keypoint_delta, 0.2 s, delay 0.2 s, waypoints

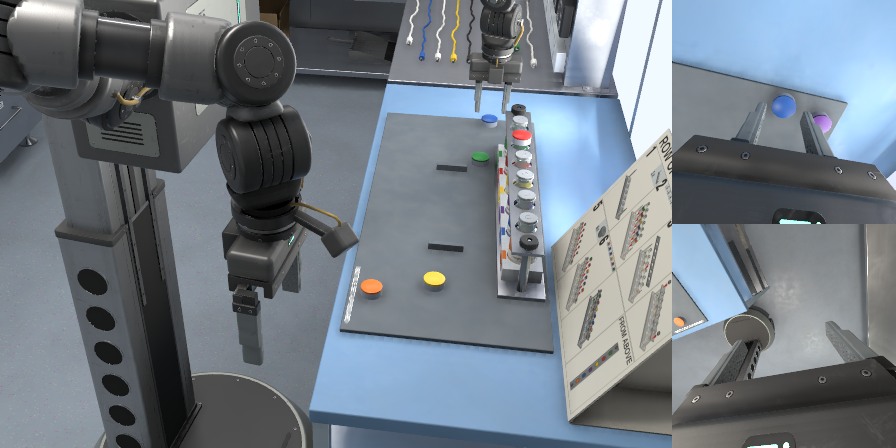R -69 596 672, 0 100 0, -28 0 -96, 110. L 351 864 1680, 1 100 0, 99 -1 -15, 49. Base. Camera 915, 0 58 82, 100 0 0

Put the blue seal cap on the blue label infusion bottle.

R500500500 L500512500499501499499500500 B500500500
